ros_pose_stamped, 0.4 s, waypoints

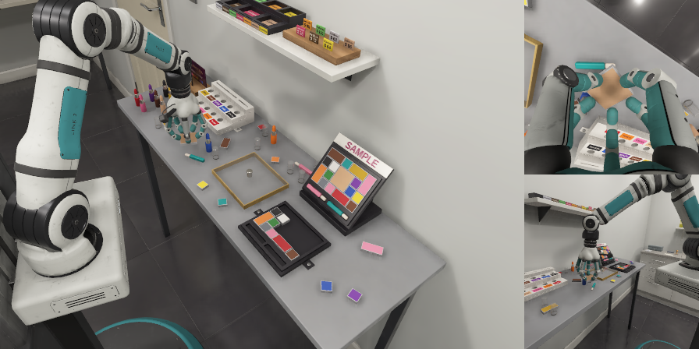R 396 441 81, 1 1 -100, 15 99 1, 46, tips 0 -33 146, 30 -9 146, 17 25 146, -17 25 145, -31 -10 146. Base. Camera 278 -606 826, 25 70 -67, 94 -34 0
pose: {position: {x: 0.3960, y: 0.4410, z: 0.0812}, orientation: {x: 0.075, y: 0.997, z: 0.004, w: 0.003}}
gripper: {position: 0.0461}
thumb: {thumb_x: 0.0000, thumb_y: -0.0326, thumb_z: 0.1457}
index: {index_x: 0.0296, index_y: -0.0090, index_z: 0.1459}
middle: {middle_x: 0.0169, middle_y: 0.0252, middle_z: 0.1457}
ring: {ring_x: -0.0168, ring_y: 0.0251, ring_z: 0.1452}
little: {little_x: -0.0312, little_y: -0.0104, little_z: 0.1461}
base: {forward: 0.0000, left: 0.0000, turn_left: 0.000}

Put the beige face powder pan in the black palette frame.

pose: {position: {x: 0.4453, y: 0.3035, z: 0.0853}, orientation: {x: -0.006, y: 1.000, z: -0.001, w: 0.000}}
gripper: {position: 0.0316}
thumb: {thumb_x: 0.0000, thumb_y: -0.0289, thumb_z: 0.1443}
index: {index_x: 0.0217, index_y: -0.0068, index_z: 0.1429}
middle: {middle_x: 0.0153, middle_y: 0.0206, middle_z: 0.1438}
ring: {ring_x: -0.0152, ring_y: 0.0214, ring_z: 0.1435}
little: {little_x: -0.0249, little_y: -0.0084, little_z: 0.1438}
base: {forward: 0.0001, left: 0.0001, turn_left: 0.000}
